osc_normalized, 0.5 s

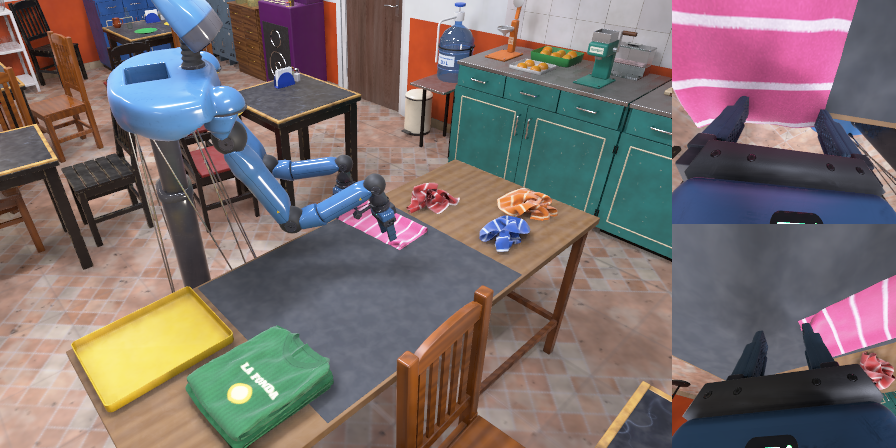R 568 -388 919, 26 0 -97, -7 100 -1, 50. L 542 -28 814, 0 -1 -100, -95 -32 0, 94. Base. Camera -120 -1742 1981, 28 78 -56, 93 -36 -3

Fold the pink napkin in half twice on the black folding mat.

[0.000, 0.000, 0.000, 0.000, 0.000, 0.000, -0.06, -0.014, 0.031, 0.185, 0.004, -0.009, -0.014, -0.99, 0.000, 0.000, 0.000]
